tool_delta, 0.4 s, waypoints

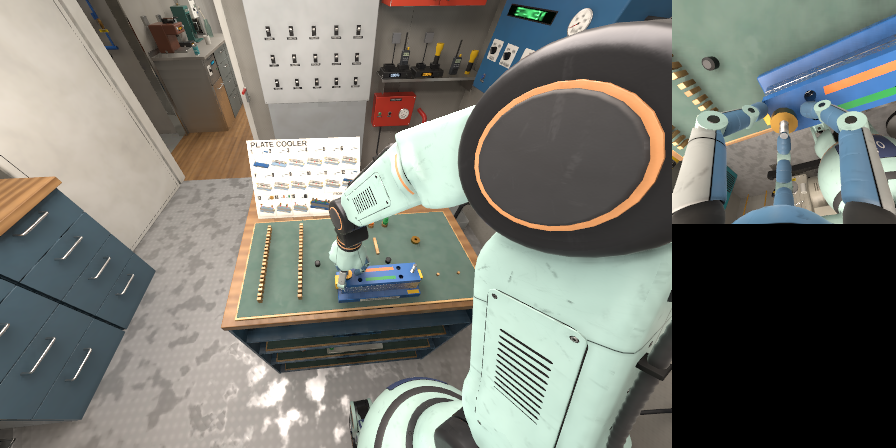R 31 574 317, 0 100 0, 67 0 -74, 43, tips 0 -29 146, 26 15 147, -26 15 146. Base. Head -5 49. Camera 680, 0 75 66, 100 0 0

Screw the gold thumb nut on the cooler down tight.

R500500500500500456499t500500500i500500500m500500500 B500500500
